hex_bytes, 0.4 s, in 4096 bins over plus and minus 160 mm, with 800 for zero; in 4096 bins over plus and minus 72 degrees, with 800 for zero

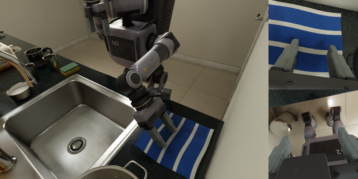R -194 243 769, 0 100 0, -80 0 61, 94. L 65 428 278, 50 77 -40, -62 -1 -79, 56. Camera 1378, -6 64 77, 100 9 0

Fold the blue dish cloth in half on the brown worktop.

8008008008008008000007FC8238F4800800800677
